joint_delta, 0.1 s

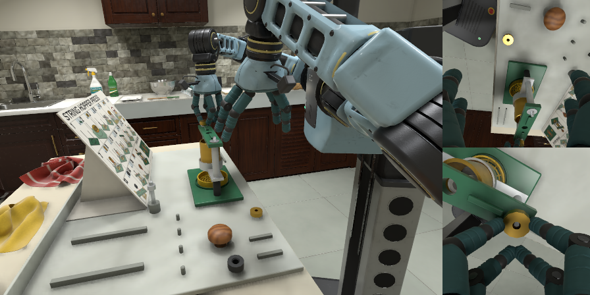R joints 111 17 -91 94 -69 93 -62, 413 3 194, -2 0 -100, 77 -64 -1, 22, tips 18 -19 130, 19 20 131, -19 4 131, -19 -6 131. L joints 129 95 -83 144 -53 104 89, 262 258 242, 14 -21 -97, 85 53 1, 112, tips 18 66 131, 19 -66 131, -19 -67 131, -19 66 131. Torso joints 655. Base. Camera 229 754 377, 19 -92 -34, -98 -18 -4

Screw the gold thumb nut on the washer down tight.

R501500500501501500502486t500502499i500496499m500496498r500504498 L500501500500500500499500t500500500i500500500m500500500r500500500 B500500500
